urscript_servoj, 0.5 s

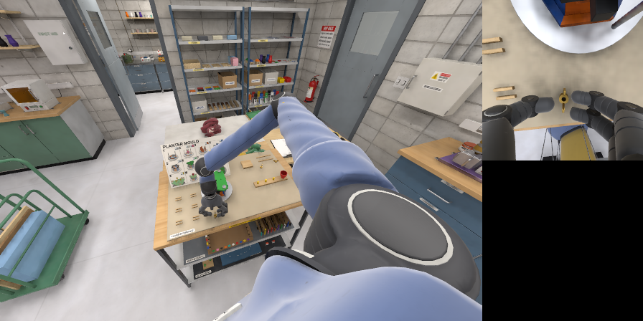R joints 87 46 -123 114 -58 -15 -82, 601 -282 891, 0 0 -100, -56 -83 0, 25, tips 0 -25 159, 15 23 160, -15 23 160. Torso joints 914. Base. Camera 121 -64 1738, 57 -50 -65, -66 -75 0
servoj([1.5186, 0.8102, -2.1460, 1.9822, -1.0167, -0.2700, -1.4394])
rq_move(213)
set_thumb([0.000, -0.025, 0.159])
set_index([0.015, 0.023, 0.160])
set_middle([-0.015, 0.023, 0.160])
set_torso([0.914])
set_base([0.000, 0.000, 0.0000])

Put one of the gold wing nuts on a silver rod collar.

servoj([1.4882, 0.8029, -2.1486, 1.9576, -0.9931, -0.2864, -1.4595])
set_base([0.000, 0.000, -0.0006])
